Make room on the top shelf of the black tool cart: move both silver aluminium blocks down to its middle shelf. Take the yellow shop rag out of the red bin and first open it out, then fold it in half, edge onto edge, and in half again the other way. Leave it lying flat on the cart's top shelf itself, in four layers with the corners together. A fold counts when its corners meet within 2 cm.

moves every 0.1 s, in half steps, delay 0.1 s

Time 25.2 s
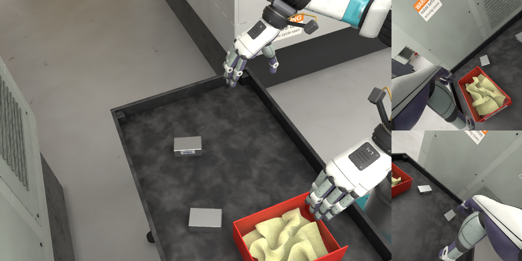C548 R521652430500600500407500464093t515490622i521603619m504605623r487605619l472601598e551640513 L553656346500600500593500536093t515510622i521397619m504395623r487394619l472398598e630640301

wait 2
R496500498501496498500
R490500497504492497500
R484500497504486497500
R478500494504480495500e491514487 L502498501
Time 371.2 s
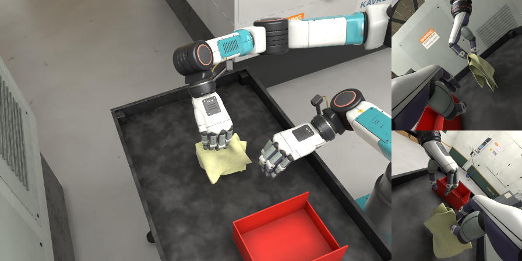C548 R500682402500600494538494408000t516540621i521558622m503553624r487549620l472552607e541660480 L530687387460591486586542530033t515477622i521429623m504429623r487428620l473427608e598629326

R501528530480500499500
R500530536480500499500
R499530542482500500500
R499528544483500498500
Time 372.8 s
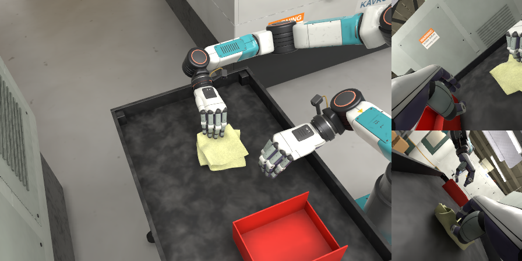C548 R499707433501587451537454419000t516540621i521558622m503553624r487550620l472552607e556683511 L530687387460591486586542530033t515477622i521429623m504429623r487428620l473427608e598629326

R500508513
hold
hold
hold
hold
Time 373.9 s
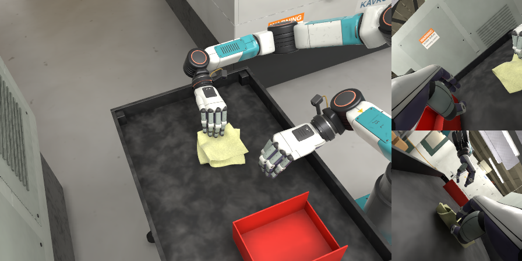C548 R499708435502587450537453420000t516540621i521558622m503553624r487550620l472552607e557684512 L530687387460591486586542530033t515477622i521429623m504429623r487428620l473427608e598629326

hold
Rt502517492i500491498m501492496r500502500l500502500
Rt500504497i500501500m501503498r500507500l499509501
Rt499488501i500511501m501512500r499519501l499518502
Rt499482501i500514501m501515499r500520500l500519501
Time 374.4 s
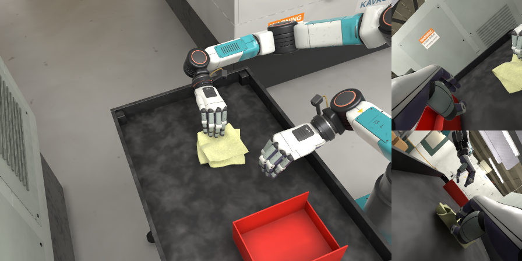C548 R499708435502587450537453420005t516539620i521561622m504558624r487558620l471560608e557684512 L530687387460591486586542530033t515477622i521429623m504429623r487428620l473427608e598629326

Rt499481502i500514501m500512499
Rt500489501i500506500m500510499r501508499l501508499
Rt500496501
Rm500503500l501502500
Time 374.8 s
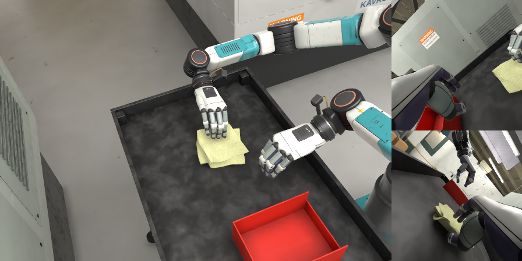C548 R499708435502587450537453420037t515521622i521573623m504573623r487573619l472575608e557684512 L530687387460591486586542530033t515477622i521429623m504429623r487428620l473427608e598629326

hold
Rt500501500
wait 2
R500498500
R500496500
hold
R500496500
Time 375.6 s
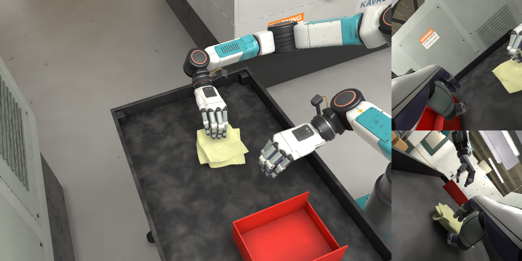C548 R499708435502587450537453420036t515522622i521573623m504573623r488574619l472575608e557684512 L530687387460591486586542530033t515477622i521429623m504429623r487428620l473427608e598629326

R500496500
R501494503
hold
R500496504
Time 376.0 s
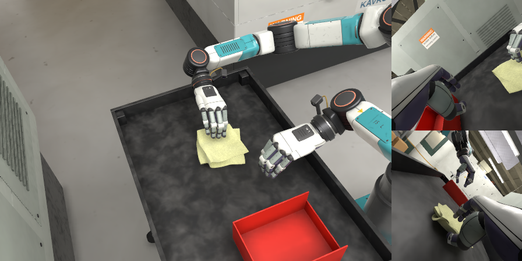C548 R499707435502587450537453420036t515522622i521573623m504573623r488574619l472575608e557683512 L530687387460591486586542530033t515477622i521429623m504429623r487428620l473427608e598629326

R500494509
R501488516
R501484521
R500482522
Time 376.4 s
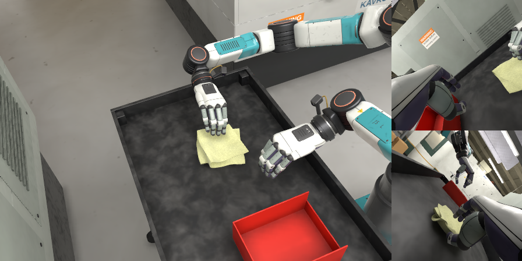C548 R499706438502587450537453420036t515522622i521573623m504573623r488574619l472575608e557682514 L530687387460591486586542530033t515477622i521429623m504429623r487428620l473427608e598629326

R498480521
R498476521
R500466522e500480513
R501456521e499476515
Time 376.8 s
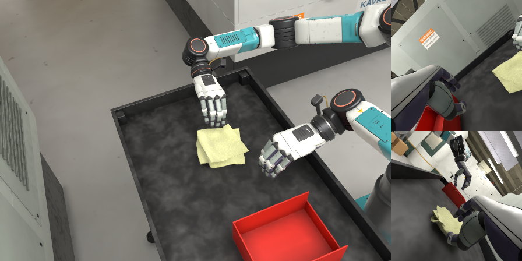C548 R499701442502587450537453420036t515522622i521573623m504573623r488574619l472575608e558679517 L530687387460591486586542530033t515477622i521429623m504429623r487428620l473427608e598629326

R501450521e499478511
R501448521e498480508
R500452518e497480505
R500464513e497484505
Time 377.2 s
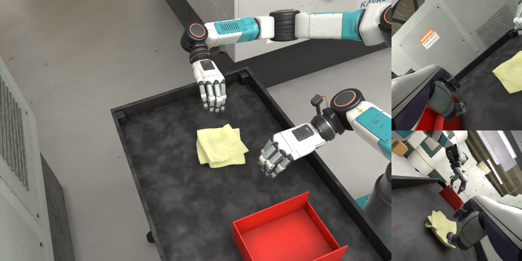C548 R499690447502587450537453420036t515522622i521573623m504573623r488574619l472575608e558674519 L530687387460591486586542530033t515477622i521429623m504429623r487428620l473427608e598629326

R500476509
hold
hold
hold
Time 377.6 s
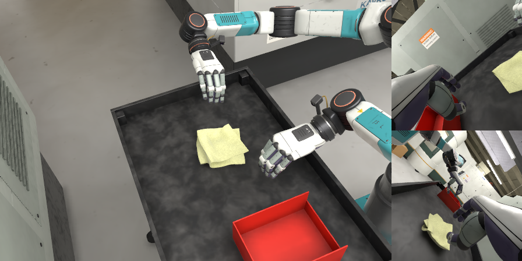C548 R499686449502587450537453420036t515522622i521573623m504573623r488574619l472575608e557673519 L530687387460591486586542530033t515477622i521429623m504429623r487428620l473427608e598629326

R502506479503504499500 L496508513501502494500
R500512453506510496500 L490518526503504488500
R501516434508514493500 L482526536504506482500
R503518421509518491500 L480530541507508477500
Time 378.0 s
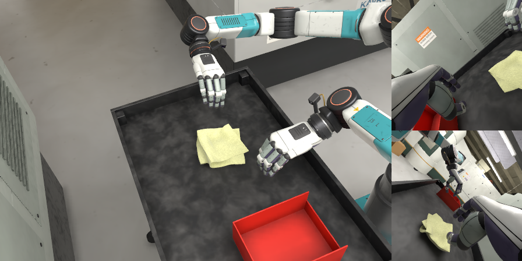C548 R498688442501588453532455417036t515522622i521573623m504573623r488574619l473575608e556675517 L528689390466593489589536528033t515477622i521429623m504429623r487428620l473427608e595631329

R504520411512520490500 L476532549508510475500e473510532
R502520405513520491500e492500480 L475534552508510475500e472510540
R503520412511520492500e481504466 L479534548507508477500
R501522425508516493500e484510463 L482532540506508478500
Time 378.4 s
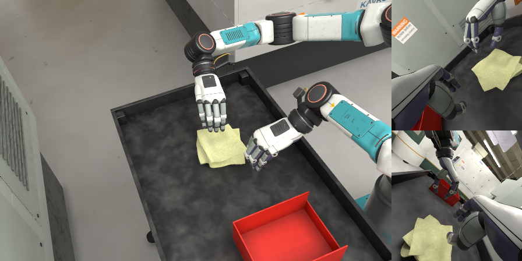C548 R499693422502592461516461409036t515522622i521573623m504573623r488574619l473575608e552676510 L524698401484599495596516523033t515477622i521429623m504429623r487428620l473427608e589634337

R500518440506512496500 L484526532505506485500
R501520456505508498500 L490528524503504490500
R498522468503506499500 L491528518501502494500
R497524474501504498500 L496530513502502496500
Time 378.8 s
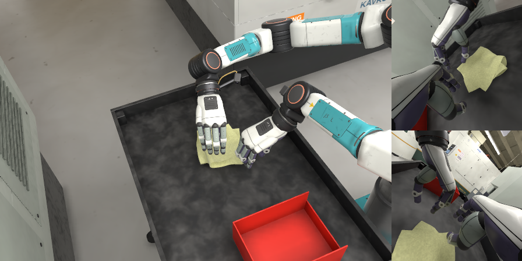C548 R499698410502594465507465406036t515522622i521573623m504573623r488574619l473575608e550677504 L521704408495600498598505520033t515477622i521429623m504429623r487428620l473427608e585638343

R499526479 L497530510
R499524484 L498530508
R499516493 L497518505
hold
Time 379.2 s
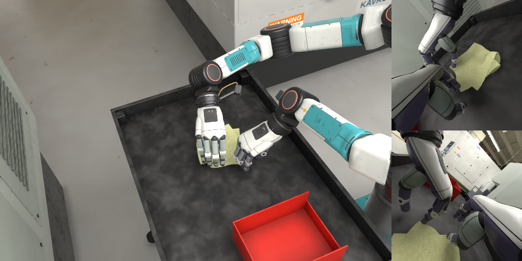C548 R498703406502594466506466406036t515522622i521573623m504573623r488574619l473575608e550679501 L520711410496600499598504519033t515477622i521429623m504429623r487428620l473427608e584642344

R501498498
hold
Ll500499500
L502502501
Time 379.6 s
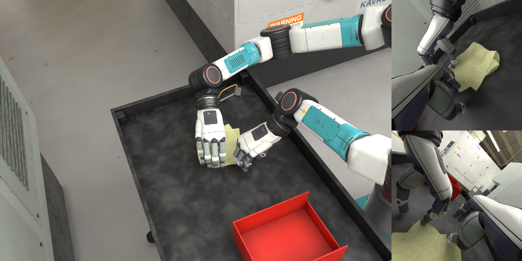C548 R498703406502594466506466406036t515522622i521573623m504573623r488574619l473575608e550680500 L520711410496600499598504519033t515477622i521429623m504429623r487428620l473427608e584642344

hold
L502502501
L500502500
L500502500
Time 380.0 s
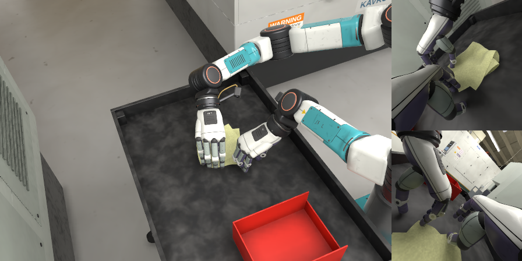C548 R498703406502594466506466406036t515522622i521573623m504573623r488574619l473575608e550679500 L520711410496600499598504519033t515477622i521429623m504429623r487428620l473426608e584642344

L500502500
hold
hold
R495504502
R490508502
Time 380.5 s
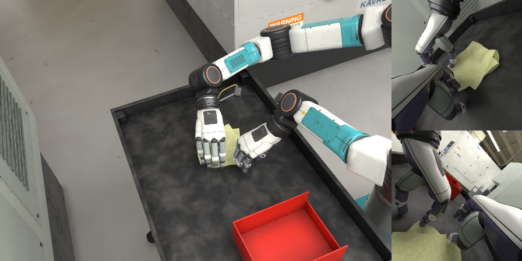C548 R498703406502594466506466406036t515522622i521573623m504573623r488574619l473575608e550680500 L520712410496600499598504519033t515477622i521429623m504429623r487428620l473426608e583643344

R488508501 L501502498t500500501
R487506500
R486504502
R485504504 L500502500
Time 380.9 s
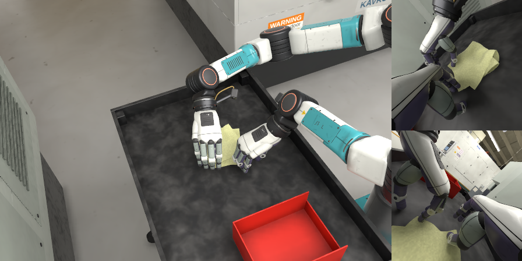C548 R495705406502594466506466406036t515522622i521573623m504573623r488574619l473575608e549680498 L520712410496600499598504519032t516476622i521429623m504429623r487428620l473426608e584643344

R485504504
R486504502 L500500500t499500500
R487504505
R487504505
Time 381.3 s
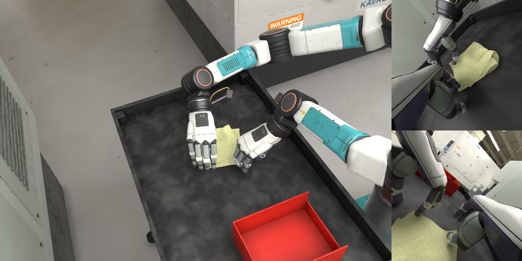C548 R492706407502594466506465406036t515522622i521573623m504573623r488574619l473575608e548680496 L520712410496600499598504519033t515476622i521429623m504429623r487428620l473426608e584643344

R487504505 Lt499500500
R487506505
hold
hold
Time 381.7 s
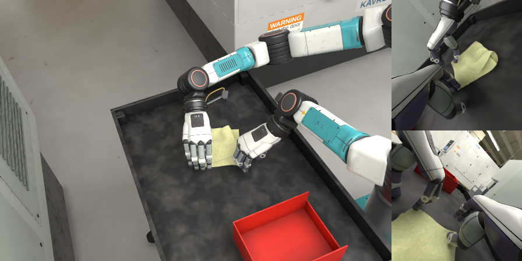C548 R489708408502594466506465406036t515522622i521573623m504573623r488574619l473575608e548680494 L520712410496600499598504520033t515476622i521429623m504429623r487428620l473426608e583643344

hold
hold
R500480500 L504482491
R501460503 L508462479496502503500
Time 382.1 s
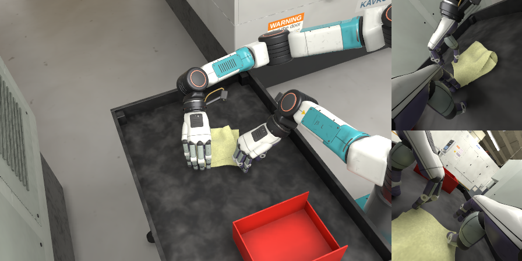C548 R489706408502594466506466406036t515522622i521573623m504573623r488574619l473575608e548679494 L520711410496600499598504519033t515476622i521429623m504429623r487428620l473426608e584642343

R501454512 L503456470492506507500
R499462520 L497462470485512513500
R497474525e501482521 L490476471480516517500
R498484530 L487486471479516521500t501500500e510482489
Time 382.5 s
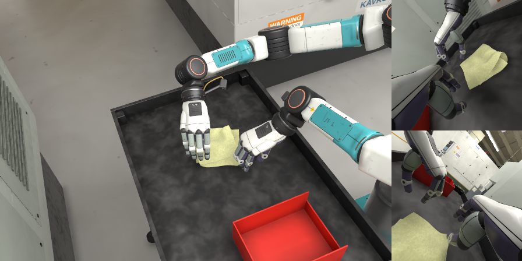C548 R488698412502594466506466406036t515522622i521573623m504573623r488574619l473575608e547675497 L519703403487599490598514510033t514476622i521429623m504429623r487428620l473426608e587636339

R498492530 L486494473476518522500e508482493
R498496532 L485498475476518522500
R498498532502502501500 L485502475477518520500
R498498532 L485502472476518522500
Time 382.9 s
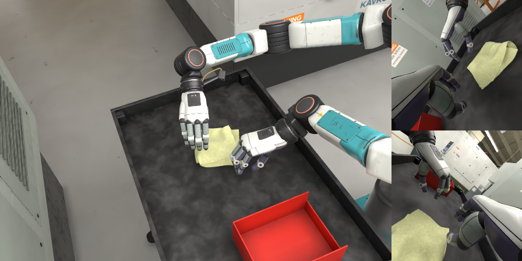C548 R488697419501594466505466406036t515522622i521573623m504573623r488574619l473575608e548674502 L515702396469592475595530493033t515476622i521429623m504429623r487428620l473426608e589634337

R498496530500500500500 L486500473476518522500
R498498530 L485502475478518523500
R496498531 L484502474479518521500e505506489
R497498530e505498513 L485502475480516519500e505502489
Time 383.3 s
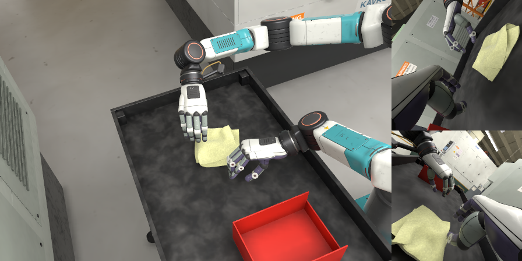C548 R487697426501594466505466406036t515522622i521573623m504573623r488574619l473575608e550675505 L511702390450580466586543473033t515476622i521429623m504429623r487428620l473426608e590636334

R498498526 L488504479480514517500e504508493
R500496522 L493506483483512516500e504508491
R501506516 L494520486488510512500
R497506510 L492522489492506507500
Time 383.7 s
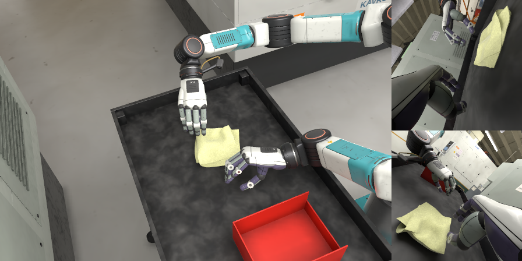C548 R487697431501594466505466406036t515522622i521573623m504573623r488574619l473575608e551673507 L508704386438568462578548460033t515476622i521429623m504429623r487428620l473426608e591638333

L498516495496504503500
R502500501
hold
hold
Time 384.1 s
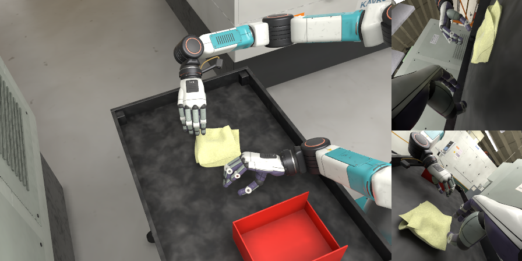C548 R487698431501594466505466406036t515522622i521573623m504573623r488574619l473575608e551674508 L508706385437567462577548457033t515476622i521429623m504429623r487428620l473426608e591640332

R506500501499508502500 L502496505503500499500
R513500500496516503500 L505494513506502496500
R520500501495522502500 L508490520510504494500
R524500501495526502500 L508488524512504493500
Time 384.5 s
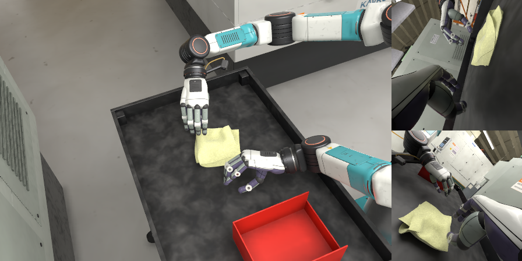C548 R489698431497593464496464407036t515522622i521573623m504573623r488574619l473575608e555675514 L509705388438570466577548458033t515476622i521429623m504429623r487428620l473426608e591639332

R527500500494532504500 L507488526512504493500
R529500501491536505500 L508488529513506491500e503486499
R531502500491536505500 L510486529516506490500e503486499
R533502501492536503500 L510486529516506490500e503490499
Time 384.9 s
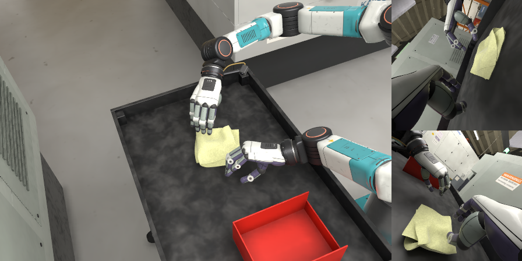C548 R494698431484591462473459413036t515522622i521573623m504573623r488574619l473575608e564674527 L510703395442578476579547461033t515476622i521429623m504429623r487428620l473426608e592637332

R531502500492536503500 L510486529515506492500e503490499
R531498500491536505500 L510486529515506492500
R532502498492534503500 L508490529515506492500
R530502497492532503500e523516516 L507488528515506492500
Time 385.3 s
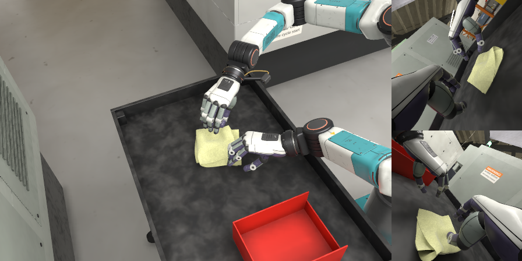C548 R501699431471588463452453426036t515522622i521573623m504573623r488574619l473575608e571670535 L512700401446583488580546462033t515476622i521429623m504429623r487428620l473426608e592635331

R529500496492532503500e522534509 L508490529513506491500
R528500498492534503500 L508488529513506491500
R522498500494532504500 L507488526512506493500
R521500499494528504500 L506490521512504495500
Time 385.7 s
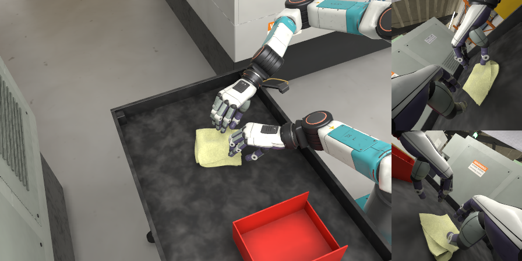C548 R507699431461585466437448442036t515522622i521573623m504573623r488574619l473575608e575677536 L514698408451587499582545463033t515476622i521429623m504429623r487428620l473426608e592634331

R516500499496522503500 L506492516510502494500
R513500500496516503500 L505494513507502495500
R507500499497510501500 L503496508
R503500499500504500500
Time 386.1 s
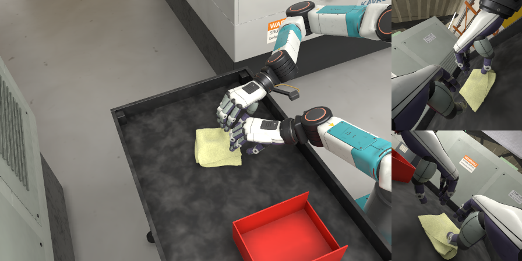C548 R509699431455584469431445453036t515522622i521573623m504573623r488574619l473575608e576683535 L515697411455589504583544465033t515476622i521429623m504429623r487428620l473426608e592634332

hold
hold
Lt502499500i500497500m500499500
Lt523488499i501484500m500490502r500497500
Lt544469489i503456490m500468501r499484501l498496499
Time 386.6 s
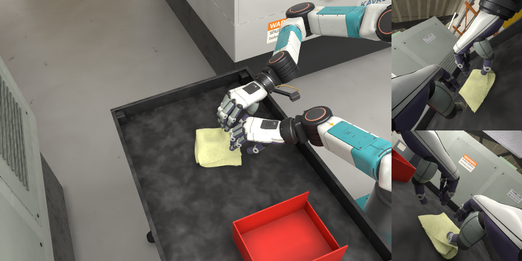C548 R509699431455584469431446453036t515522622i521573623m504573623r488574619l473575608e576683534 L515697411455589504583544465034t521474623i521424623m504426623r487428620l473426608e592634332

Lt548450473i504446479m500441489r497457494l493476493
Lt527440460i504451470m500435474r496443481l490463483
Lt499448461r496450473l491464478
Lt485467476
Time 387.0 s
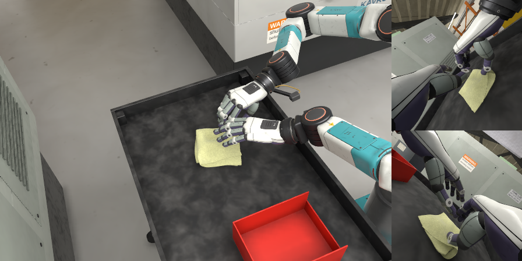C548 R509699431455584469431446453036t515522622i521573623m504573623r488574619l473575608e576683534 L515697411455589504583544465036t570411584i526364596m504357604r483371605l463392593e592634332

Lt492489492i500499500m501496495r499490490
Lt495500501i496515515m500508508r500501501l499498498
L500496500502500501500t490515510i491544528m499553524r501526519l500508507
Lt480528511i492572524m500588511r505578517l506546518
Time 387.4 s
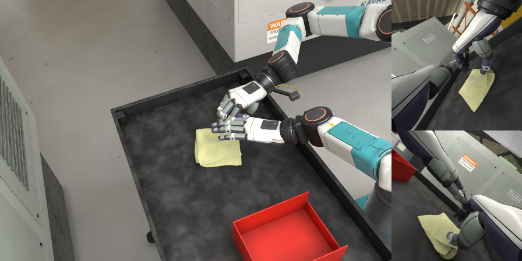C548 R509699431455584469430446453036t515522622i521574623m504573623r488574619l473575608e576683534 L515697411454589504582544464018t561405582i522378609m504367613r483367601l461385587e592635331

Ri500499499 Lt470540504i496571510m502594479r508597487l515573502
L500500500t469539493m503559468r507576465l517569481
Lt480526493l507542471
Ri500501500 Lt489514496m501506492l507516479
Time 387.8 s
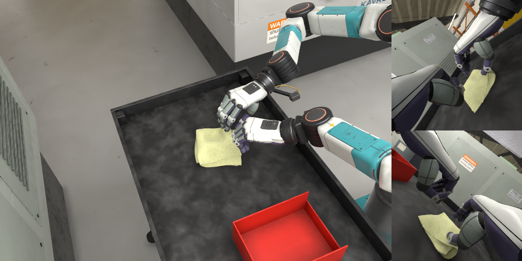C548 R509699431455584469431446453036t515522622i521572622m504573623r488574619l473575608e576683534 L515697411454589505582544465000t526450583i517447620m506460594r491466584l476464581e592635331

Lt495505498m500504493r501503494l505504491
R502502501 L500506504t497503498i500504499l502501496
R502508501 L497522516505502504500
R499514502 L492536525507502508500r500500499e486552506
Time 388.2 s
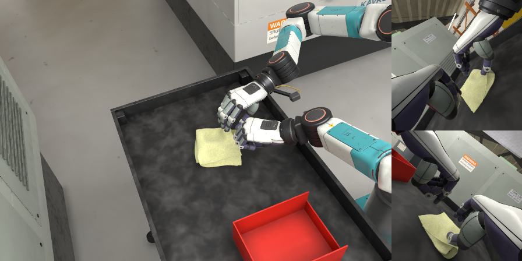C548 R510700431455584469431445453036t515522622i521573623m504573623r488574619l473575608e576683534 L515699413453588506582546465000t522455580i518451619m506463588r491469578l480468571e591638332

R499516502 L492542525508502511500i500499500e486556511
R501516503 L494538522506502510500e490556506
R502518501 L497532512504502506500e494546504
R500522500 L499528506
